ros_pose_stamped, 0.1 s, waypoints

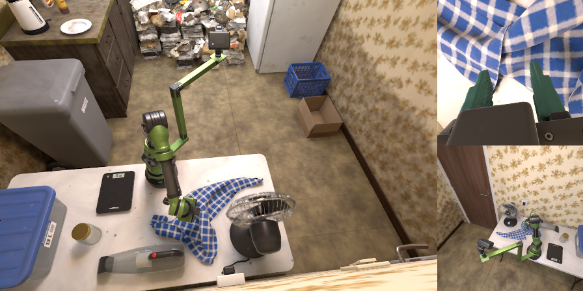R 300 -57 851, 4 31 -95, 45 -85 -26, 46. Camera 534 -223 1819, -32 44 -84, 78 62 3
pose: {position: {x: 0.3004, y: -0.0575, z: 0.8507}, orientation: {x: -0.961, y: -0.228, z: -0.056, w: 0.146}}
gripper: {position: 0.0457}

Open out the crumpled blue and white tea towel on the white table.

pose: {position: {x: 0.2982, y: -0.0431, z: 0.8429}, orientation: {x: -0.979, y: -0.169, z: -0.038, w: 0.106}}
gripper: {position: 0.0417}
